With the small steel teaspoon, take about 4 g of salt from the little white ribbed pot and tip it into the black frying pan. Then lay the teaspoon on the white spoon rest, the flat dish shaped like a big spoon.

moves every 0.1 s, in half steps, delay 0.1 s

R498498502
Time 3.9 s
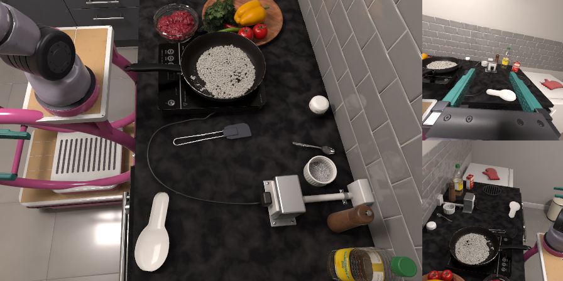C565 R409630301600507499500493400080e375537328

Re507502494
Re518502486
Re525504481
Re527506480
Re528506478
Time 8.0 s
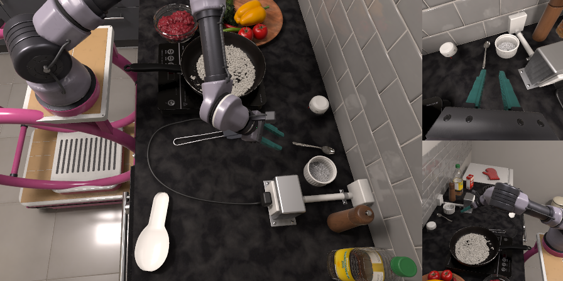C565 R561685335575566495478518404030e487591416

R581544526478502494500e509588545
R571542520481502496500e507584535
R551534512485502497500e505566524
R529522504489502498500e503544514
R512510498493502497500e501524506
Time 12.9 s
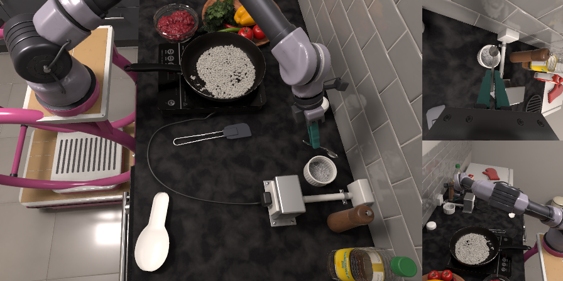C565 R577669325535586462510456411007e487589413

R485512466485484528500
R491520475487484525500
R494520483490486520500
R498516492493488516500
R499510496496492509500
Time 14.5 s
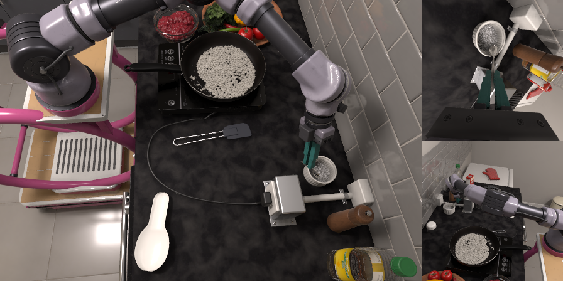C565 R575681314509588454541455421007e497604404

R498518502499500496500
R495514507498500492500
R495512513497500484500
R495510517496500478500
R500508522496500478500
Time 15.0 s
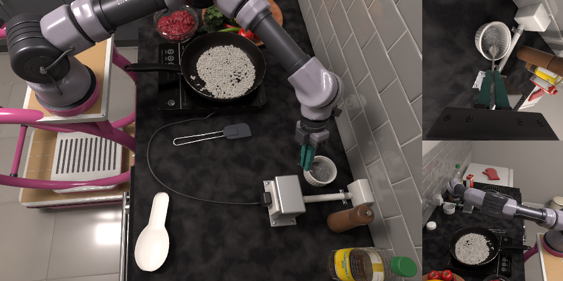C565 R575687315513587453539452421007e496606407

R503506524496500482500
R507504525498500488500
R511500524500500492500
R512500520501502494500
R514498518504504497500
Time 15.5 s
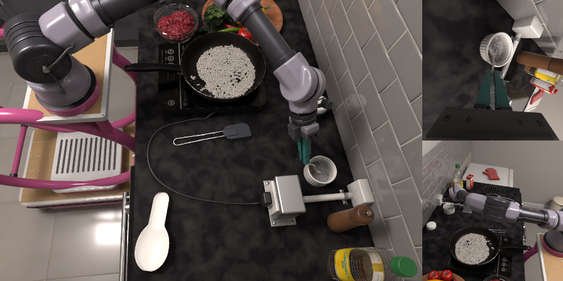C565 R577689321525584451531445423007e493605414

R515498515510508500500
R513496512516512501500
R507496507522516498500
R500498502527520492500
R496500499528520488500
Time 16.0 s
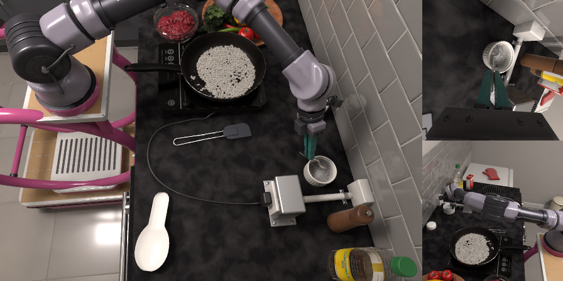C565 R581689325522588458523454414007e495606411

R494500499525520483500
R490498502521518481500
R488494502518514480500
R488498500516510478500e490466492
R490498500510508480500e489470496
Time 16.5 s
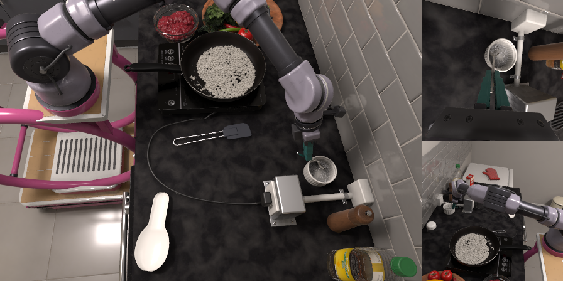C565 R580690325530592474501472404007e494597404

R492500502508508480500
R492500502508506480500
R492500500508504478500
R492500502506504478500
R492498502506504480500
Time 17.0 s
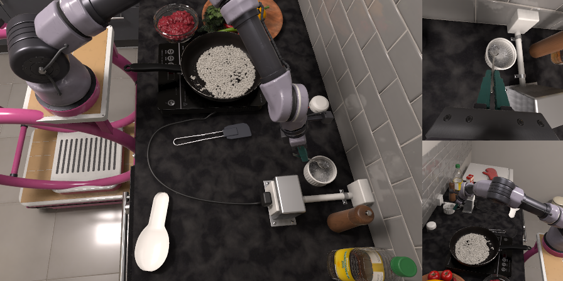C565 R578691325546586480491482402007e491588400

R492498502506502480500
R490498502506502478500
R492496502506502478500
R492496502506502478500
R492496500506502478500
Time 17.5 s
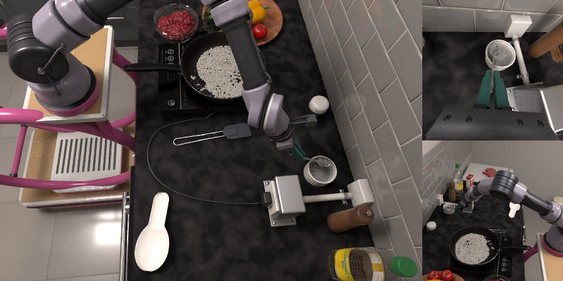C565 R576691325562577483485490402007e490584398

R494496499506500478500
R492492500504500479500e508526519
R481476508503492485500e497502513
R467456519500484492500
R453442530501476496500
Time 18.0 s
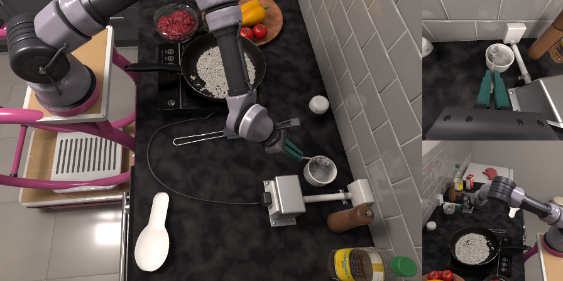C565 R574689325575565487485497401007e491588401

R441438541502472498500
R430438549502468498500
R424444556501464496500
R419450561503462495500
R417458566504462497500
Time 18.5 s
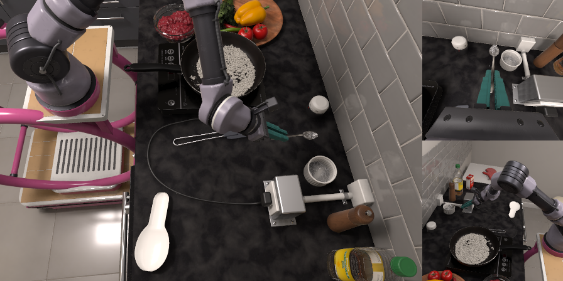C565 R558674336578562507512497401007e480569398

R418464570504462497500
R421470571504462497500
R421476573504462497500
R421480573504460499500
R423484575504460499500e467468476
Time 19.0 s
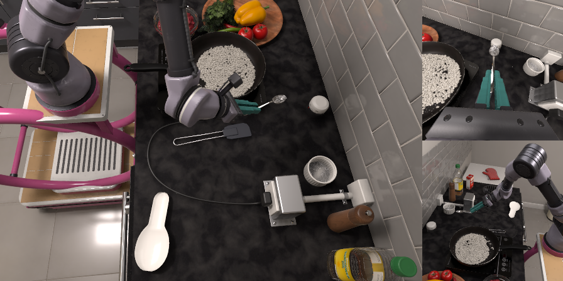C565 R537666355573559535544498410007e467553390

R426488576504462499500
R426492578504462499500
R428492578504462497500
R434496577504464499500
R437498574504466499500
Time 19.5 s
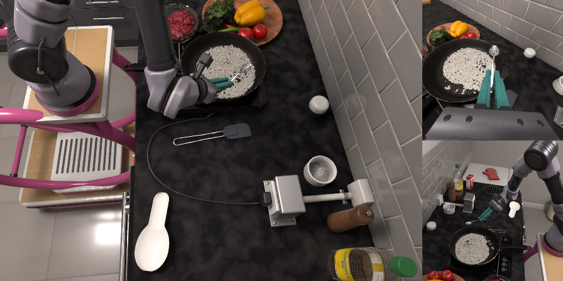C565 R517663375558556559572499431007e458545385

R447498562504470499500
R459498549504476499500
R471500537502484502500
R480500524500490500500
R490500512500494500500
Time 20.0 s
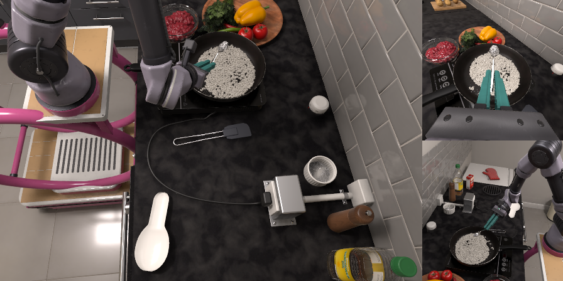C565 R505663390543554573586500449007e455543384

R496498503
hold
hold
hold
hold
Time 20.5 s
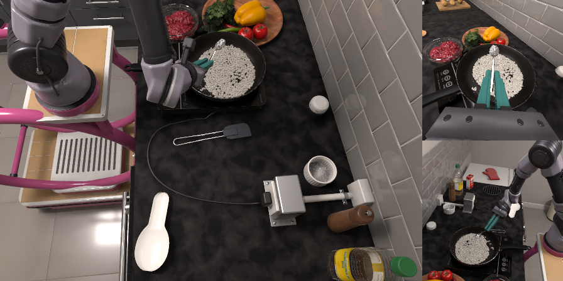C565 R504663391541554574588500452007e455543384

R498498502503502504500
R498498502513516522500
R496498501523534544500
R496498501533546563500e507508523
R498498502539552572500e511512526
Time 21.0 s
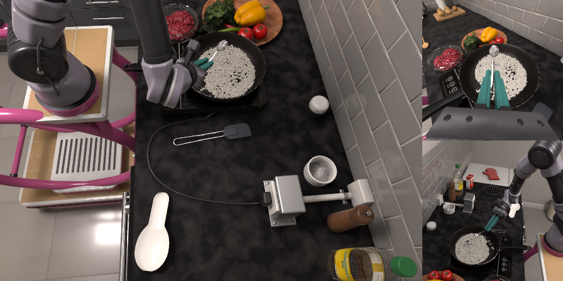C565 R504663391541554574579520442007e456544385

R498498502542556575500e511512524
R498498500542558577500e509510525
R498498502542556577500e511512524
R498498502542556577500e511512524
R498498500542558577500e509514527
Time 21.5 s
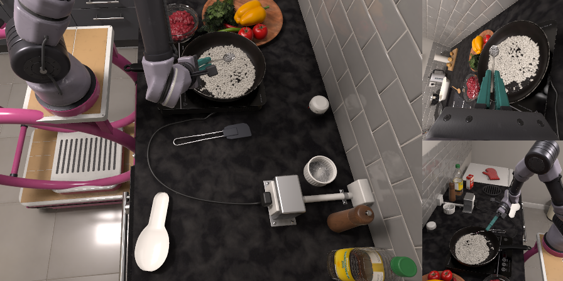C565 R504663391541554574508579439007e459547392

R498498500542558577500e512516528
R498496502542556577500e512516528
R498498502539552572500e512516528
R498498500525532544500
R496498501506508511500
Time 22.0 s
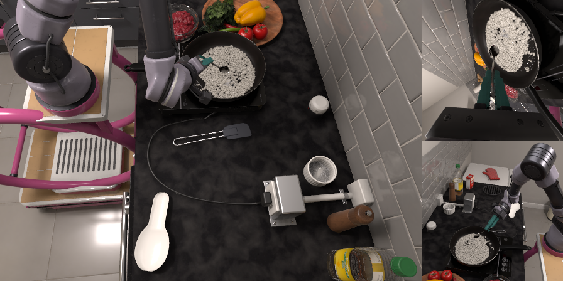C565 R504663391541554574429569489007e461551400

R498496500487484476500
R498498502474464450500
R498498500464450432500
R500496498459448429500
R511488485467466458500
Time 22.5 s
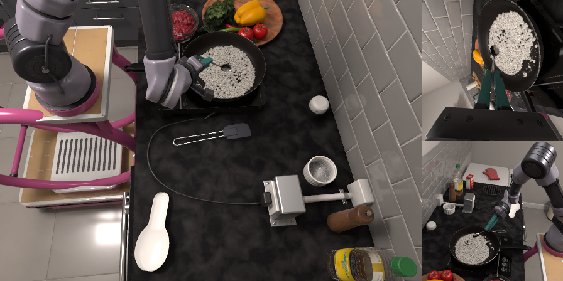C565 R504663392541554574453582466007e460549396

R527480472475488489500
R542476457475498505500
R552474446469500508500e481498538
R559476441467500509500
R561480441465502509500
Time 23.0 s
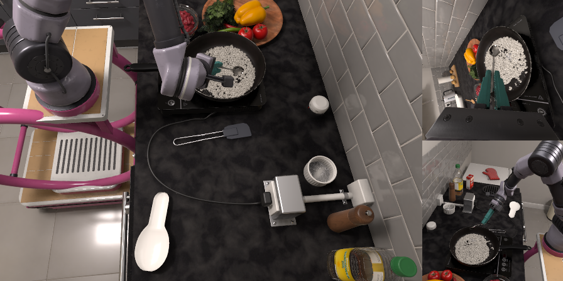C565 R513659382537568564473573438007e454546400

R563486438466502511500
R563488440466502511500
R563494440465502509500
R563496440465500509500
R564500442465500509500
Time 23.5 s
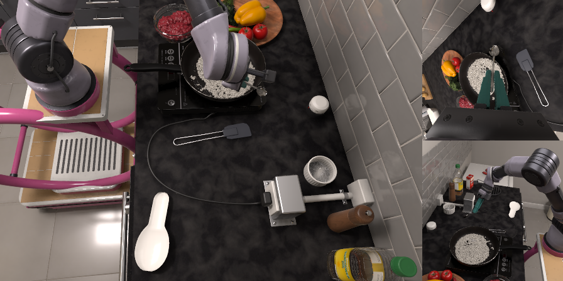C565 R531655365529588538466547419007e460553409

R564502442465502509500
R564506442465502509500
R562512443465500509500
R562518443465500509500
R562520443465500509500
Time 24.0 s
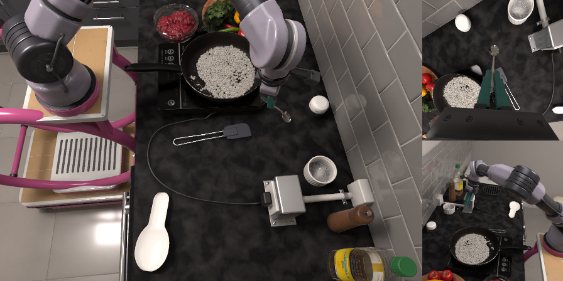C565 R549657349520598508463515408007e474570415

R560526445465500509500e553592512
R558532445465500509500
R557540450465500509500
R555546450465500509500
R547550460469500506500
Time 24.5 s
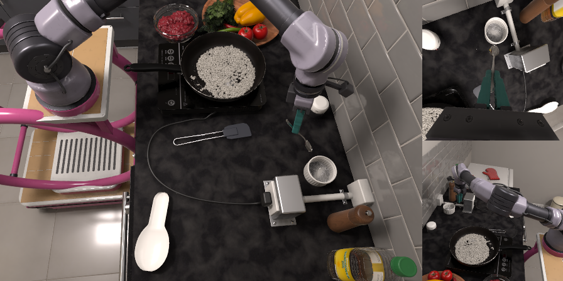C565 R566666334510597476463481409007e489594415

R536550468473500506500
R525538481480500504500
R514524489486500503500
R503510495
hold
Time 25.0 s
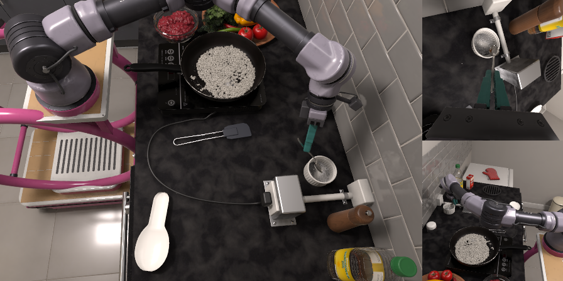C565 R575678326504589455464459416007e496614414

hold
R498496500
R498498500
R497508496503500504500
R499518494506502507500
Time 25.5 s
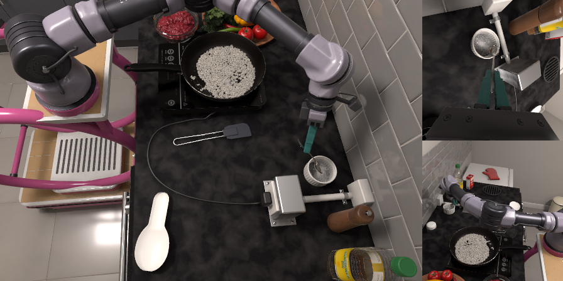C565 R575679326504589455465459416007e496615414

R498528492508502509500
R499532494508502509500
R499530496507502505500
R500524498505500503500
R501510496507500507500
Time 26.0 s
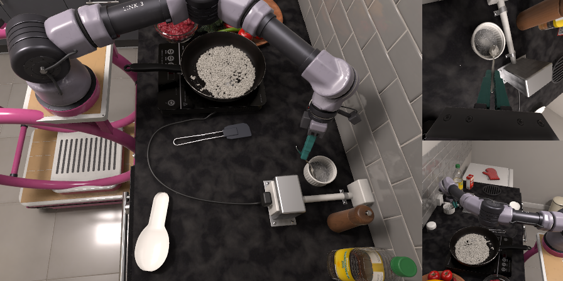C565 R576687324497592461466462414007e499618406

R503502493508500511500
R502500491499496506500
R501504494487492498500
R504508499478490494500
R511512502474490491500
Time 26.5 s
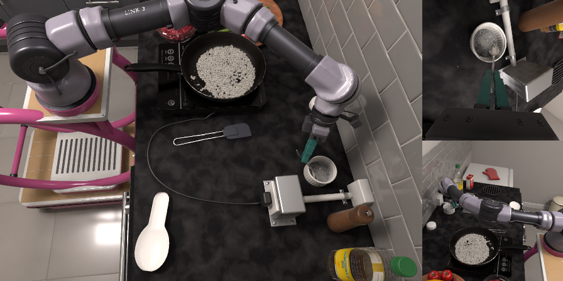C565 R577689322495591458471459414007e501620403

R515510505474490493500
R518508507476490495500
R518504509483492497500
R517504511489496498500
R515498513501502496500
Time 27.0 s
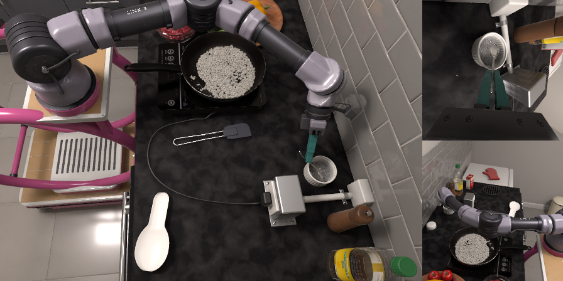C565 R581692323503581441475443421007e498630413

R513496514511508492500
R510494510518512488500
R508496511522514485500
R504494509523516483500
R502494512520516480500
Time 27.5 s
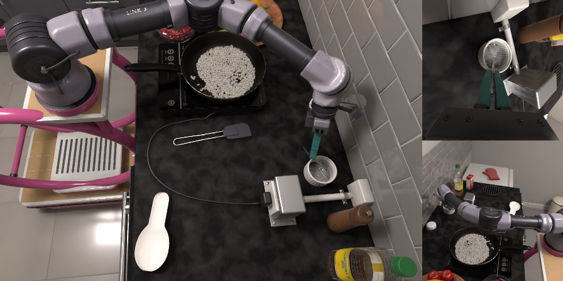C565 R585692326506587451462457418007e499627410

R498494511516516476500e491486518
R496494511509514474500
R494496509504512471500
R491498508500510469500
R491500506496506470500
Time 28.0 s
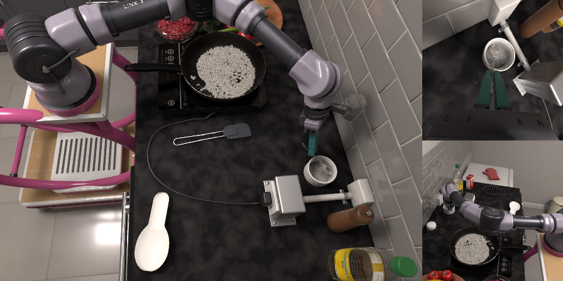C565 R584692329522588459444477421007e497623415

R493500506492504471500
R493498506492504471500
R493498506492504473500
R493498506492504473500
R493496506492502473500
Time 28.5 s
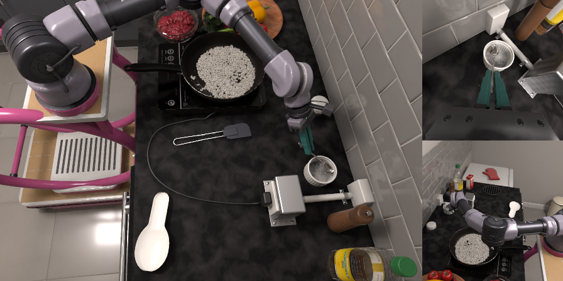C565 R583692330542577452435489424007e490625428

R493494504492500473500e479524537
R490490502493500475500
R484472501495492485500
R478452502497482495500
R469436506500474498500e487472515
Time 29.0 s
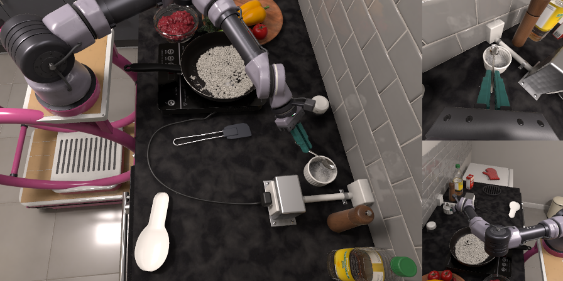C565 R580688331558565450437497423007e485629437

R460428512500470498500e485468515
R449426521500466498500e483458516
R445432530500464498500e482450514
R440440535502462498500e482444510
R438448537502462498500
